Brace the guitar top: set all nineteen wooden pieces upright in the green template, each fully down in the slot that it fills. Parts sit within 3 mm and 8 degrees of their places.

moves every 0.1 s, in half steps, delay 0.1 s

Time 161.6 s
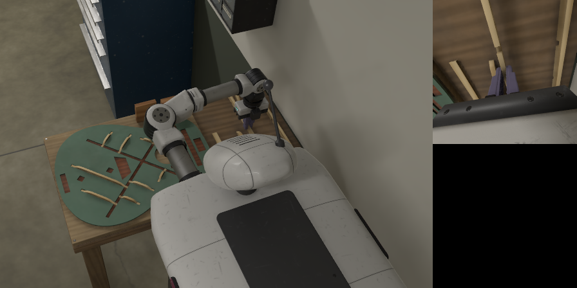C552 R552845547500600500592500538008e476786496

R444472460500518500500e446494458
R430488449500522500500e432504447
R424496447498524500500
R424500447498524500500
R424500445498522500500
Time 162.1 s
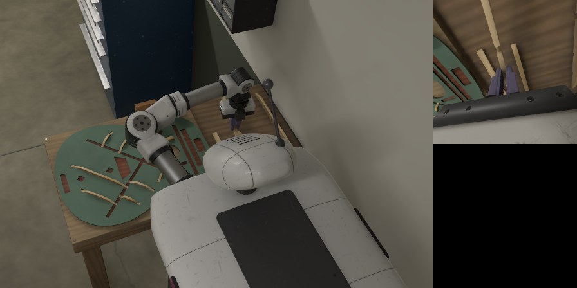C552 R535840536500600501598500520008e459785482

R422500445498522500500
R422500447500524500500
R422500447500522500500
R422500449498520502500
R422500453498520502500e459522420
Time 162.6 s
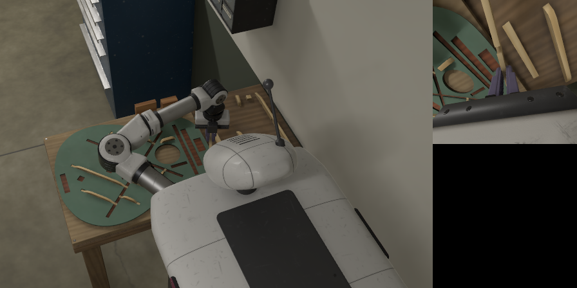C552 R514840521500600501600500500008e444788460

R420500457500520500500
R418500458500518500500
R416500460498516500500
R416500462498514502500
R413500464500514502500
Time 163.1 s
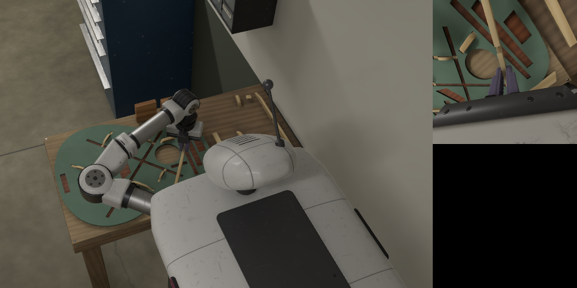C552 R492840510501600500598500483008e436794438

R415500464500516500500e494488414
R416500462500516500500e498482414
R416500462500514502500
R419500465500514500500
R427504469500512500500
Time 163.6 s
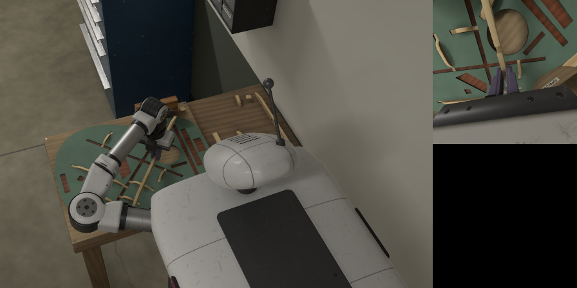C552 R469840500500600500595500469008e435794416

R439508473500510502500
R461520482498508502500
R480530491
R492530498500502500500
R498520500
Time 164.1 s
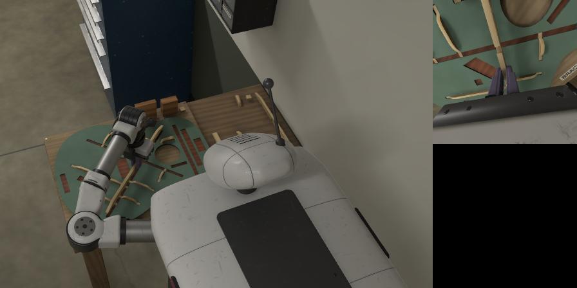C552 R457845496500600500592500462008e435799409

R500512500
R500508500
hold
R500502500
R500504500
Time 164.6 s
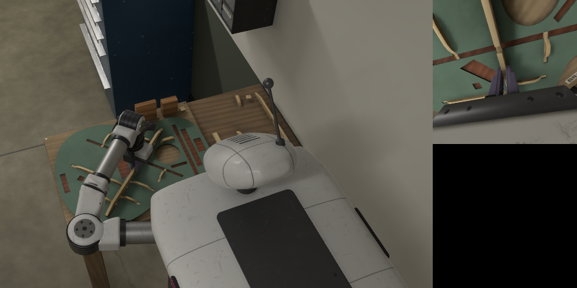C552 R457847496500600500592500462008e435800409

R500506500
hold
hold
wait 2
R502500500500498500500
R502502500
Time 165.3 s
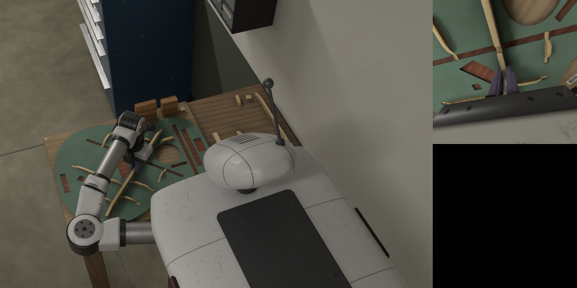C552 R457848496500600500592500462008e435800409

hold
R500502500
hold
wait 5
R500502500
hold
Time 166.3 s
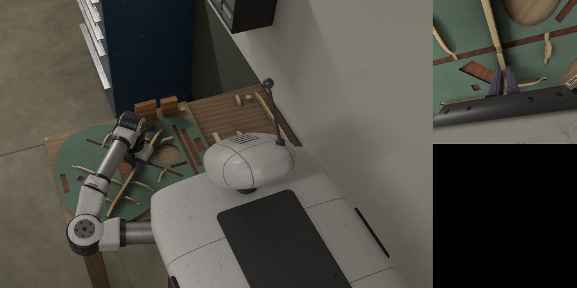C552 R457849496500600500593500463008e435800409

R500502500
R500502500
R500502500
R500502500
R500504500
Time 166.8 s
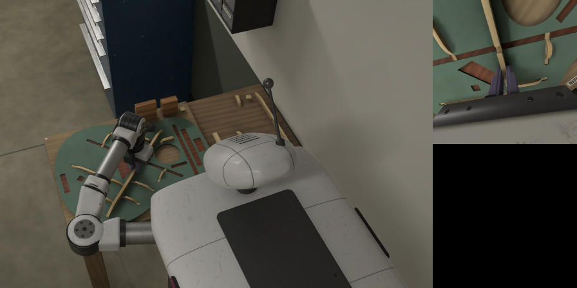C552 R457849496500600500593500462008e435800409

hold
R500502500
R500502500
R500502500
R500504500
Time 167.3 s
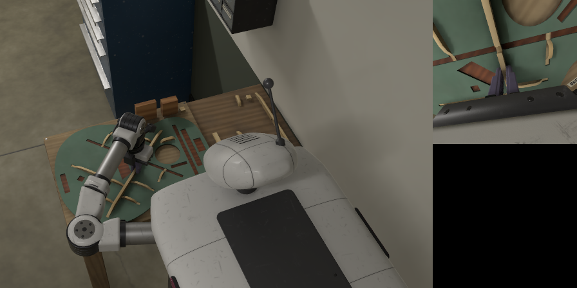C552 R457850496500600500593500462008e435801409

hold
R500504500
R500500500
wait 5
R500500500500500500514
hold
hold
hold
hold
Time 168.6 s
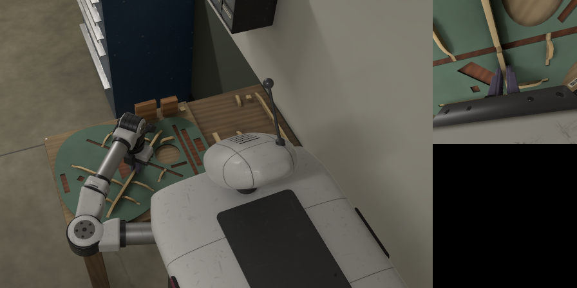C552 R457850496500600500593500462022e435801409

hold
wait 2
R500494500
R500486500
R500474500
R502466502
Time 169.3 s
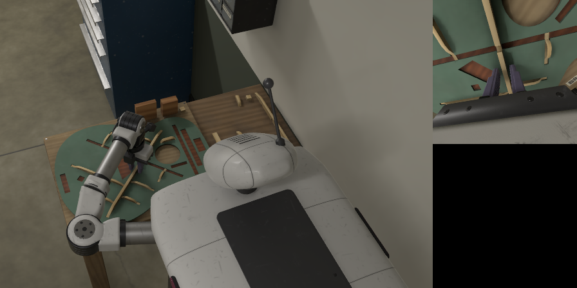C552 R457846496500600500593500462022e435799409

R514462507500498500500
R529464513498494498500
R549476524498490498500
R565490533498486496500
R576498537500484496500
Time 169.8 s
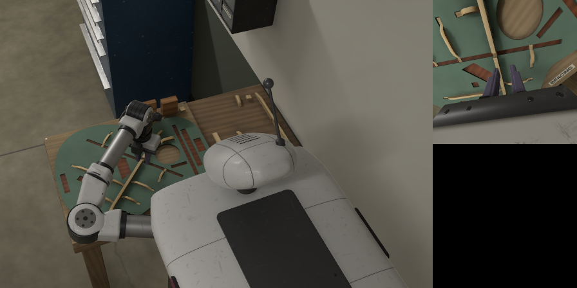C552 R467840500502600499595498469022e435794417

R582500540500484496500
R584500542498482494500
R584502542498482494500
R582502540500482496500
R582500540500482496500
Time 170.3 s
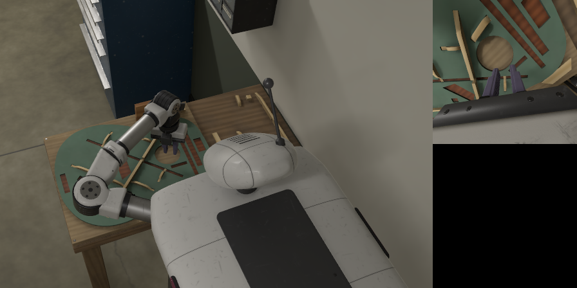C552 R490840511505600499599494485022e436790437

R582498542500484494500
R582498542500484494500e521496577
R582500542500482494500
R582500544500482494500
R582500544502484496500
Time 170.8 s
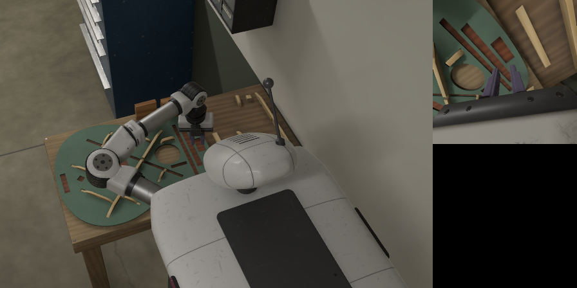C552 R512840522510599500599490502022e443787458

R582500542502484496500
R582498542502482494500
R582500542500482494500
R582500542500482494500
R582500542502482496500
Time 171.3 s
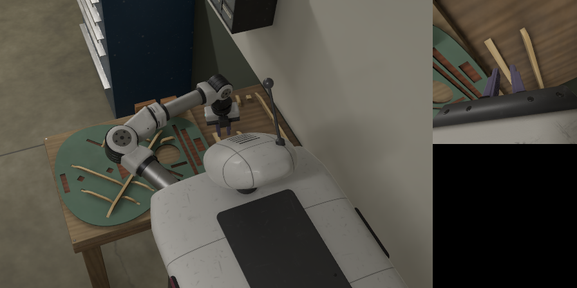C552 R537839534515599502597485520022e455784476

R582500542502484496500
R582500542502484496500e554502558
R582500542502484496500
R582502542502486496500
R582502544502488496500
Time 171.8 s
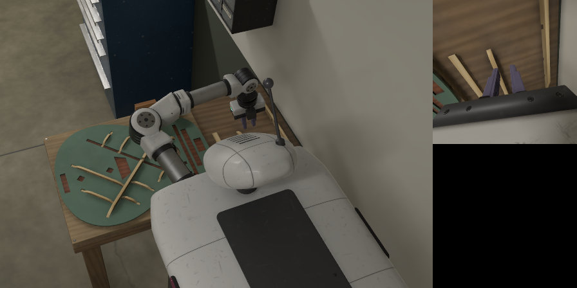C552 R557840544517598505593482532022e471784492

R580502543502490498500
R572504541502492500500
R567508535
R553518528500498500500
R539530520500498498500
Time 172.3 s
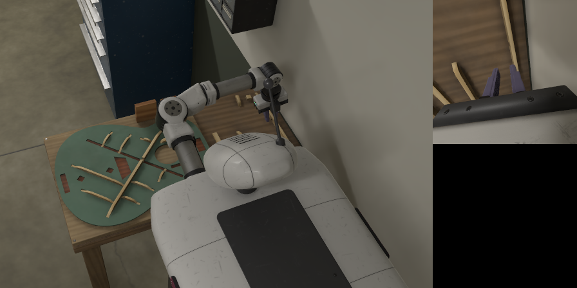C552 R576842554517598507591482537022e488785503

R523532513502498498500
R512530507
R506522502
R504514502500500500500
R502506502
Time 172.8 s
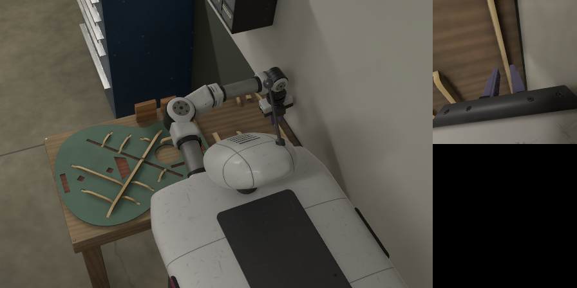C552 R580849556518598507590481538022e491788505

R500502500
hold
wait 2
R500502500
R502506500
R502510502
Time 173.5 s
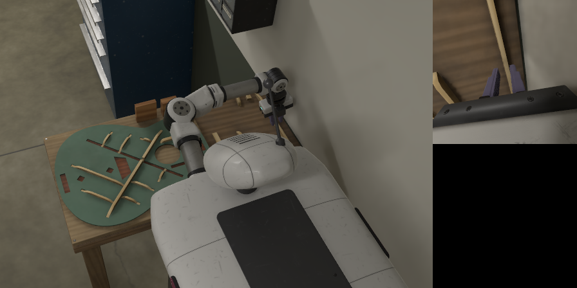C552 R580850556517598508590481538022e491788505

R502510502
R502510502
R502510500
R502512500
R502512500
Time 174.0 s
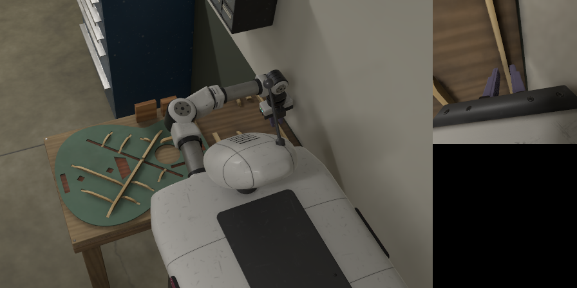C552 R580853557517598507590481538022e492790506

R502512500
R502510502
R502508502
hold
hold
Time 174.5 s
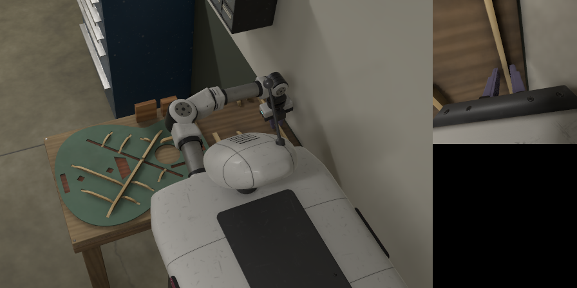C552 R581855557517598507590481538022e493791506

R500498500500500500478
hold
R500500500
hold
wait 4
R500494500
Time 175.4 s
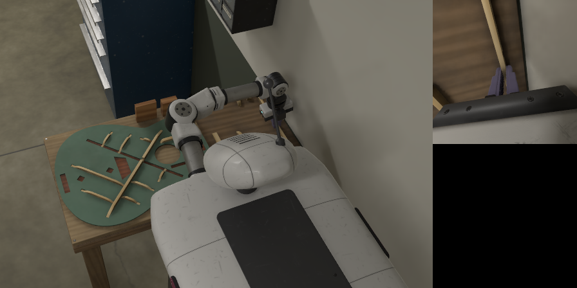C552 R581855557517598507590481538008e492791506

R498486498
R494474498
R492464496
R490452496
R486444493500502500500
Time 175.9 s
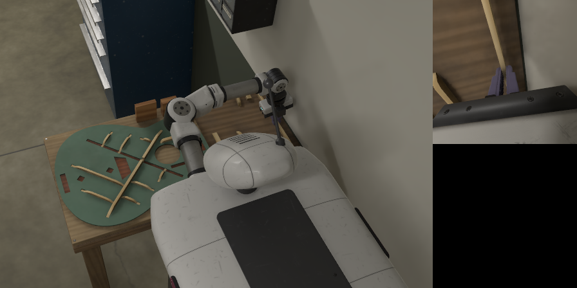C552 R579847556518598508590481538008e491787505

R471448487500512502500
R455458478500522502500
R443476476498530502500
R437492475498534502500
R435500475498536504500
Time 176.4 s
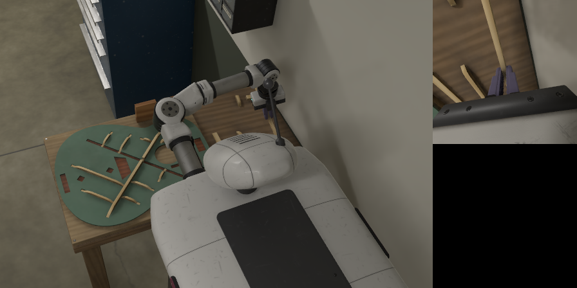C552 R567838551517598504597482518008e481784499

R435500473498536504500
R435500473500536504500e453516472
R435500473500534502500
R435502473500534504500
R435500473500536504500
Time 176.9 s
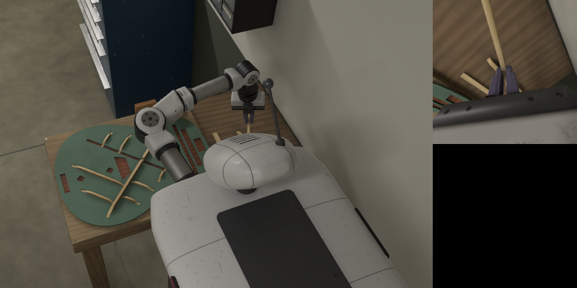C552 R549838544515599499598485486008e468787491

R435500475500536504500
R433500475500536504500
R433500475500536502500
R433500475500536502500
R435500475500536504500
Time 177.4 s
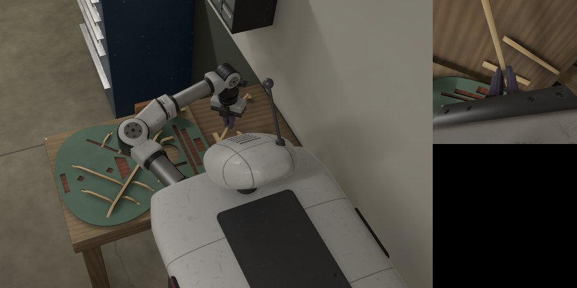C552 R529838536510599495586488450008e457789481

R433500473502536504500
R433500473502536502500
R435498475502534502500
R437500477500534504500
R435500475500536504500
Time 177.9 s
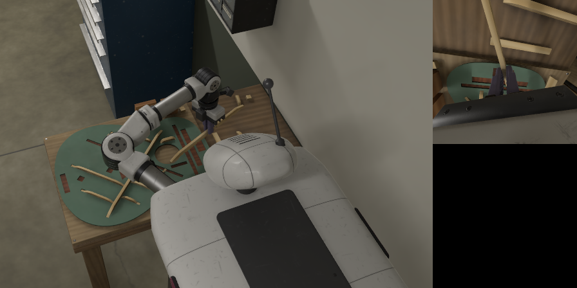C552 R511838530506600493565491425008e448791469

R433500475502536502500
R433500475502536502500e474498447
R435500477502536502500e478482445
R435498477502536502500e478488445
R435498475502536500500e478504447
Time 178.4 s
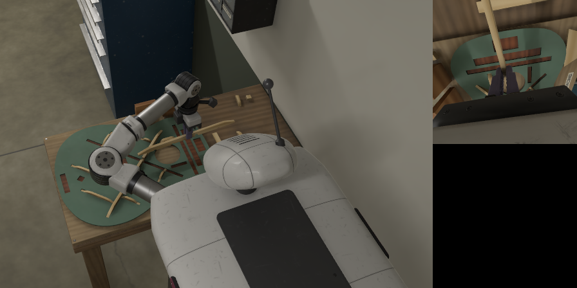C552 R495838524502600494539494408008e441791455

R435502475502536500500e480508447
R435502475502536502500e486486441
R433500475504536502500e489480439
R433498477504536500500
R435498477502534500500
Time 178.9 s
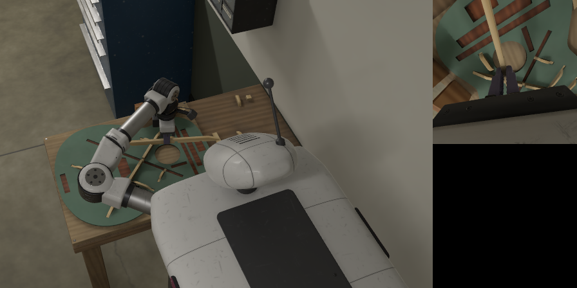C552 R477838517501600497507497400008e437790440

R435502475502534500500
R435500475502536500500
R437500477502534500500
R443500480502532500500e498496456
R451502482502528500500e502480458
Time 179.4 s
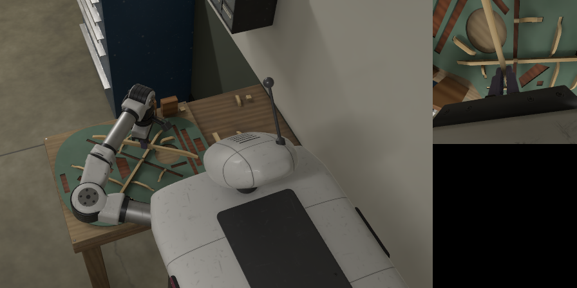C552 R459838512500600499475499403008e435793427

R459506484502524502500e501488466
R472518489502516500500e499506478
R484530493500508500500
R492528498
R498520500
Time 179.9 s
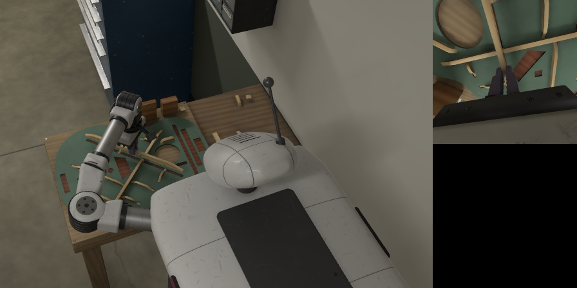C552 R453843509500600500463500407008e434793422

R500512500
R500506500
R500504500
hold
hold
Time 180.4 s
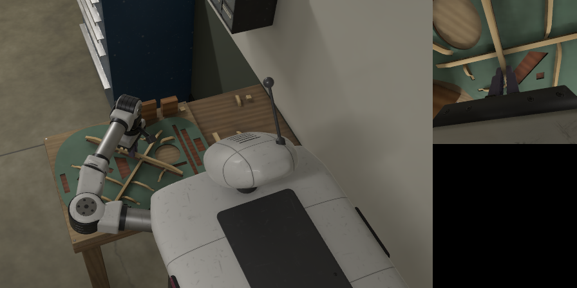C552 R452845509500600500463500407008e434794422

hold
R502502500500502500500
R502508502
R502512502
R502512500
R502510500
R500506500
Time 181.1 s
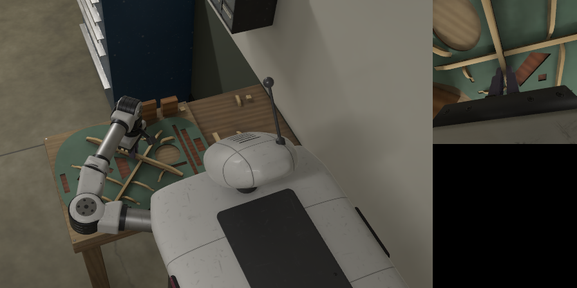C552 R453847509500600500462500408008e434796422

hold
hold
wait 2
R498500498
R498502498
hold
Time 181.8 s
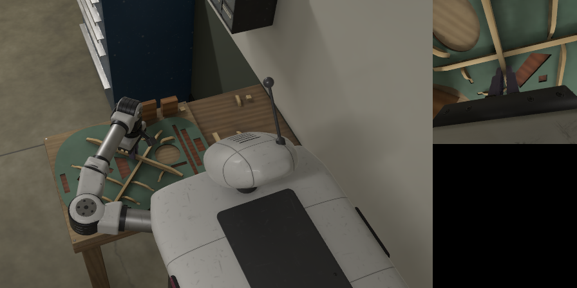C552 R453848509500600500462500408008e434796421

hold
R500502500
hold
R500502500
R500502500
R500504500
hold
R500500500
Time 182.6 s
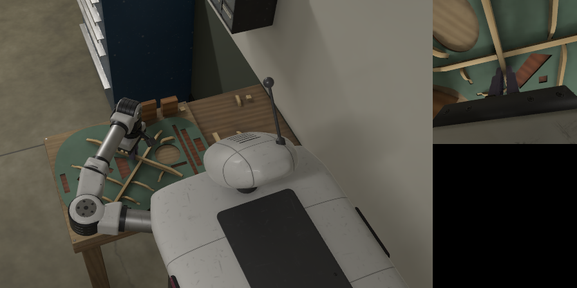C552 R453848509500600500462500408008e434796422

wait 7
R500500502
hold
hold
R500500500
R500502500
hold
R500502500
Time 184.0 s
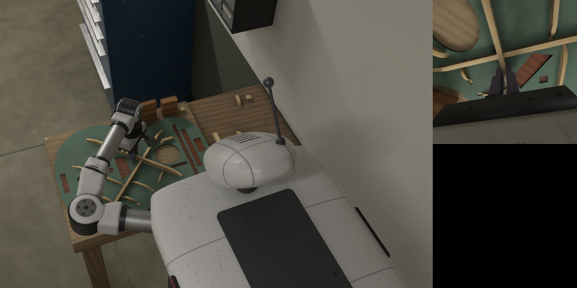C552 R453849509500600500462500407008e434796422

R500502500
hold
R500502500
R500502500
R500502500
R500502500
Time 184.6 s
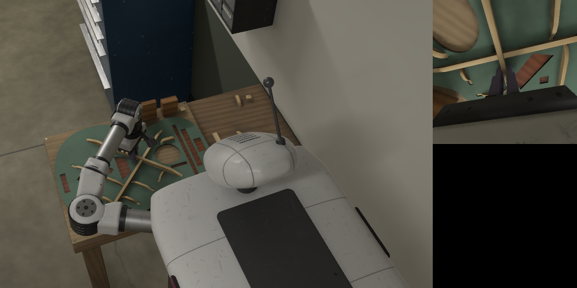C552 R453849509500600500462500408008e434796422

R500502500
R500502500
hold
R500502500
hold
R500504500
hold
R500500500
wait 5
R500500500500500500514
R500500500500500500508
hold
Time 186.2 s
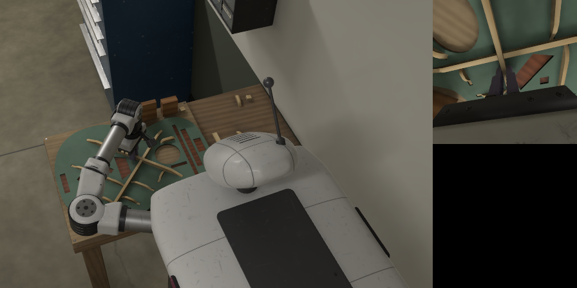C552 R453850509500600500462500407008e434797422

hold
hold
hold
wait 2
R500494500
R500484500
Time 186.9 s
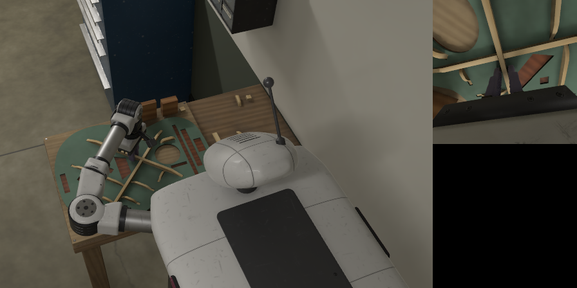C552 R453849509500600500462500408016e434796422

R500472500
R502462500500498500500
R514454497500494500500
R530450489500488500491
R551458480500480500500
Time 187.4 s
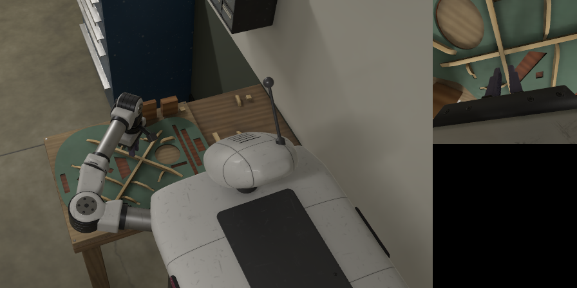C552 R456839508500600500466500406016e435791422

R567466473500472500500
R575472471500470498500
R577472469500470498500
R575472469500468500500
R575472469500468500500
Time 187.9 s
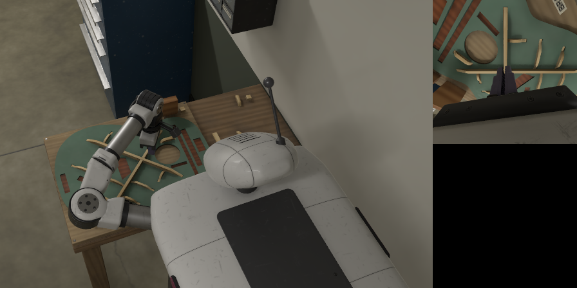C552 R473831501500600500490500401003e437782420

R575474469500470498500
R577474469500470498500
R577472471500468498500
R577470471498468500500e511468520
R577470471498470498500e507482530
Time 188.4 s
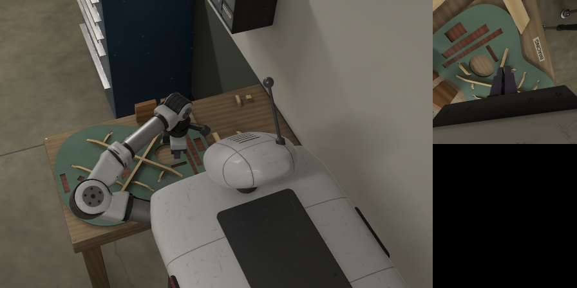C552 R494824492500600501520501402003e440772422

R575472473500470498500e509476530
R567476475500472500500e507486534
R559480478500478500500e506492536
R547484484500482498500e503502534
R535486485500486498500e499506532
